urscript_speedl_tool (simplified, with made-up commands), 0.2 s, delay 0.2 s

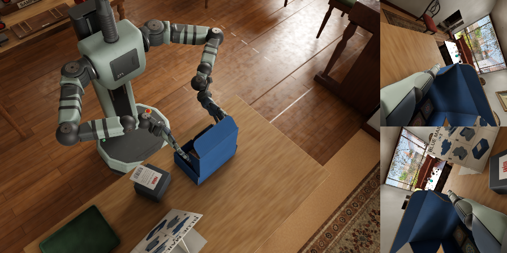R 11 1036 611, 98 -19 6, 16 56 -81, 25, tips 47 87 62, 22 121 82, 5 129 86, -16 121 82. L 106 1035 697, -16 -18 -97, -79 -57 24, 26, tips 47 -87 62, 22 -121 81, 5 -130 85, -16 -118 86. Base. Camera 2017, 1 84 54, 100 -1 0

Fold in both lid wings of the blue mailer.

right: speedl(in_tool([-0.047, 0.003, -0.038, 0.16, 0.10, -0.04]), a=5)
right: rq_move(178)
right: set_thumb([0.000, 0.000, 0.000])
right: set_index([0.000, 0.000, 0.000])
right: set_middle([0.000, 0.000, 0.000])
right: set_ring([0.000, 0.000, 0.000])
left: speedl(in_tool([-0.045, 0.000, -0.039, -0.15, 0.07, 0.06]), a=5)
left: rq_move(175)
left: set_thumb([0.000, 0.000, 0.000])
left: set_index([0.000, 0.000, 0.000])
left: set_middle([0.000, 0.000, 0.000])
left: set_ring([0.000, 0.000, 0.000])
set_base([0.000, 0.000, 0.00])
